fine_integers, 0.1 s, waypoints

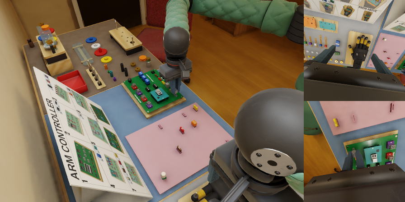R 634 -322 53, 0 0 -100, 100 4 0, 11. L 806 147 233, 0 0 -100, 0 -100 0, 110. Camera 975 213 628, -29 -65 -71, -89 46 -6
63361,-32223,5341,21744,22665,-28,1092,80594,14748,23263,-31394,-3,26,11000

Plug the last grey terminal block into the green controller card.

63361,-32222,4341,21745,22661,-19,679,80585,14753,23284,-31402,-1,6,11000
